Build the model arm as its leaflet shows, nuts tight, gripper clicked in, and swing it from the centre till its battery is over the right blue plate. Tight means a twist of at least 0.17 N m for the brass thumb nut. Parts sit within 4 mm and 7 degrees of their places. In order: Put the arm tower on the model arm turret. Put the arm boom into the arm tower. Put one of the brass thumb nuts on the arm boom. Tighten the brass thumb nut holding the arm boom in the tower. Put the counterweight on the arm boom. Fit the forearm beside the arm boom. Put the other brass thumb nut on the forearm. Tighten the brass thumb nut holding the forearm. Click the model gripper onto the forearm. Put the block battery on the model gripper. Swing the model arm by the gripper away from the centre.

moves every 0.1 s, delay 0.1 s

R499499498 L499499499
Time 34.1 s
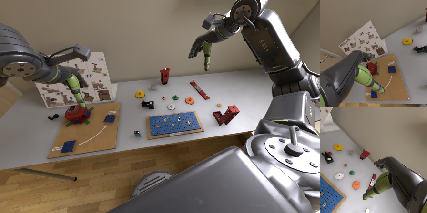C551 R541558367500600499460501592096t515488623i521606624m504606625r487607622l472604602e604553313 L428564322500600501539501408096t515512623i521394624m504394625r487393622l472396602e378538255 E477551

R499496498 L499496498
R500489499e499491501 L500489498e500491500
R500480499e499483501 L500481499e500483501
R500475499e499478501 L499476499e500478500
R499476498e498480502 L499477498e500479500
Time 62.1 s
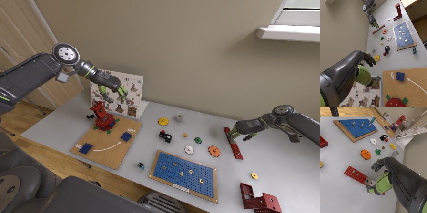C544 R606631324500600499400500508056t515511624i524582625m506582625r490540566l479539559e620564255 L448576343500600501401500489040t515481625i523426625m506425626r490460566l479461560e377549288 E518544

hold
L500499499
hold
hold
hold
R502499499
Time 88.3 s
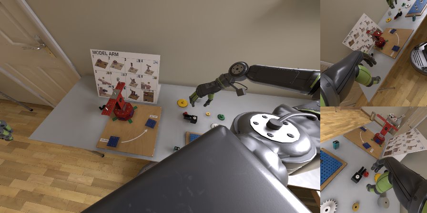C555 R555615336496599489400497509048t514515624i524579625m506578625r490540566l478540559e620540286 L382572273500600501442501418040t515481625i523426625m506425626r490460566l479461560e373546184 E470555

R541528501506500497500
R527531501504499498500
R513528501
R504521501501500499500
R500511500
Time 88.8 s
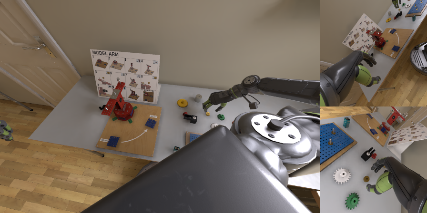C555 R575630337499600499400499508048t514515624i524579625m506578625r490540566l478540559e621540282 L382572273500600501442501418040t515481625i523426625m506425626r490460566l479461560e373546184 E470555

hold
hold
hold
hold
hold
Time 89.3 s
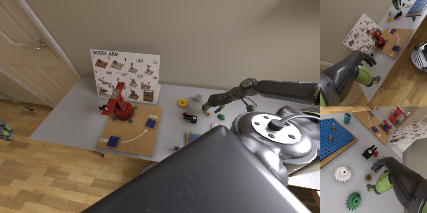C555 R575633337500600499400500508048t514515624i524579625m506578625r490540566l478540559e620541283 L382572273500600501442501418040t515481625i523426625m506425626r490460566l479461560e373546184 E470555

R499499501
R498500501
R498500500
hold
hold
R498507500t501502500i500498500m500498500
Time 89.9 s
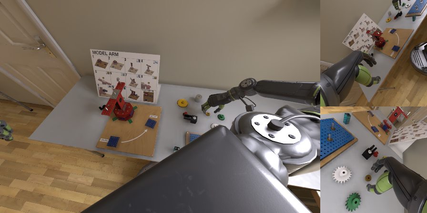C555 R574633337500600499400500508048t514515624i524579625m506578625r490540566l478540559e620541283 L382572273500600501442501418040t515481625i523426625m506425626r490460566l479461560e373546184 E470555

R496515501500499500500t501506499m500497499r500500499
R497516501t500501500i500500501m500499500
R499513500t500508499i499496500m500496499l501500499
Rt500499500i500499500m500500501l501499500
R500501499r500500501
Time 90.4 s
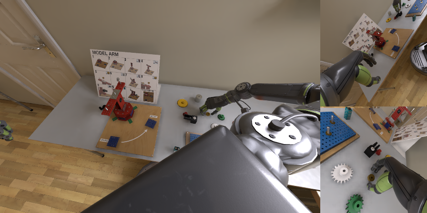C555 R573640337500600499400500507039t515521624i523576625m506575625r490540566l479540559e619543287 L382572273500600501442500418040t515481625i523426625m506425626r490460566l479461560e373546183 E470555

hold
R500499500m500501500
Rt500504500i500495500m500494499
hold
Ri500495500m500495500
Rt500503500i500495500m500496500
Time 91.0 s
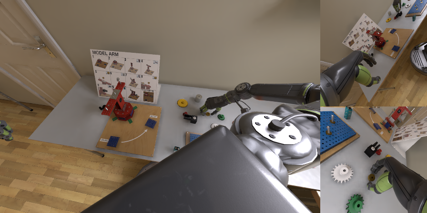C555 R573640337500600499400500507036t515521624i524572625m506572625r490540566l479539559e619543288 L382572273500600501442501418040t515481625i523426625m506425626r490460566l479461560e373546184 E470555

Rt500503500i500495500m500496500
Ri500495500m500495500
Rt500503500i500495500m500495500
Rt500503500i500495500m500495500
Rt500503500i500495500m500495500
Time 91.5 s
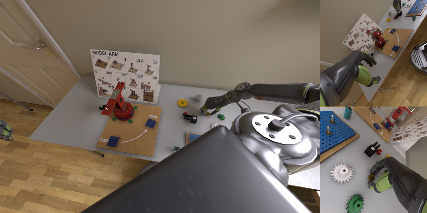C555 R573640337500600499400500507025t515525624i524565625m506565625r490540566l479539559e619543288 L382572273500600501442501418040t515481625i523426625m506425626r490460566l479461560e373546184 E470555

Rt500503500i500495500m500495500
Rt500504500i500497500m500495500
Rt500499500i499500500m500495500
Rt500504499i499497499m500499499r500501499
Rt501511498i499494498m500497498r500500497l500501498
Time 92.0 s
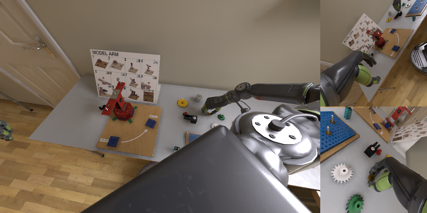C555 R573640337500600499400500507019t515526624i524561626m506559626r490540566l479539559e619543288 L382572273500600501442501418040t515481625i523426625m506425626r490460566l479461560e373546184 E470555

Rl501500497
Rt501512497i499494498m500496498r500500497l501500497
Rr500500497l501500497
Rt501512497i499493498m500495498r500500497
Rr500500497l500500498
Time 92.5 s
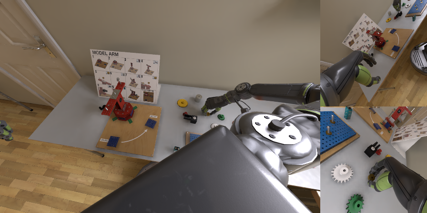C555 R573640337500600499400500507017t515528624i524560626m506559625r490540562l480539556e619543288 L382572273500600501442501418040t515481625i523426625m506425626r490460566l479461560e373546184 E470555

R499497500t501512497r500500497l500500498
R498484500t501513497l500500498
R493469499500498500500m499494497r500501498l500501498
R476460499500492500500t501513496i498492497
R458459500500485500500r499501498
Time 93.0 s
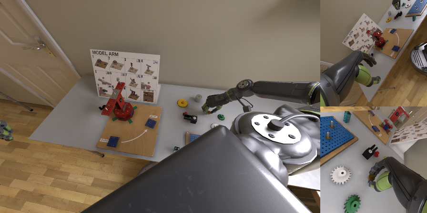C555 R572633337500600500400500506016t515528624i524560626m506559625r491540558l479540553e620541284 L382572273500600501442500418040t515481625i523426625m506425626r490460566l479461560e373546183 E470555

R446466500500481500500t501515496r499501499l500501499
R440472500500480500500i498492497
R438474501499479500500t502516495i498491497m500494497r500502499l500501499
R437474501499479500500
R438475500500479500500
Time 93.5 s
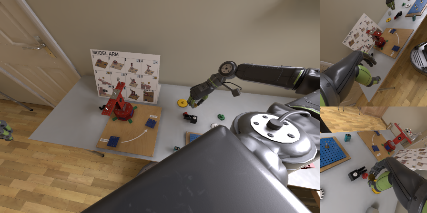C555 R543615338500600499404500472016t515528624i524560625m506558625r490541557l478541551e615544298 L382572273500600501442500418040t515481625i523426625m506425626r490460566l479461560e373546184 E470555

R438474499500479500500
R438474499500479500500e454507554
R438474500500479501500e447500551
R438474500500479501500
R438474499500479500500
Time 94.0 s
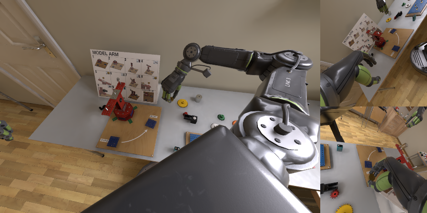C555 R509602338501600499423500436016t515528624i524560625m506558625r490542556l478541551e593549327 L382572273499600501442500418040t515481625i523426625m506425626r490460566l479461560e374546183 E470555

R439474499501479500500
R439474498501479500500
R439474498500479500500e423489518
R439474499500479500500e418485509
R439474499500479500500e417484499
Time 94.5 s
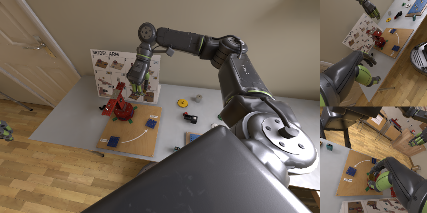C555 R475588338501600499454500411016t515528624i524560625m506558625r490542556l478541551e554547343 L382572272500600501442500418040t515481625i523426625m506425626r490460566l479461560e374546183 E470555

R442478499501480501500e418486490
R450489499501483501500e427491483
R462503499501486500500t500515496
R480514499501492500500
R494518500
